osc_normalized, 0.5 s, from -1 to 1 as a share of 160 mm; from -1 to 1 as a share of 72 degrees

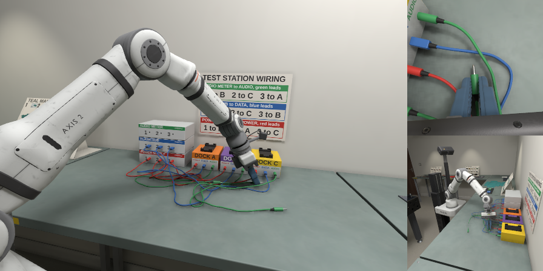R 687 -313 22, 22 -41 -89, -88 -48 0, 10. Base. Camera -42 -416 324, 90 39 -20, 40 -92 4

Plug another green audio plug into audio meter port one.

[-0.040, 0.342, 0.453, 0.001, 0.002, 0.094, 1.00, 0.000, 0.000, 0.000]
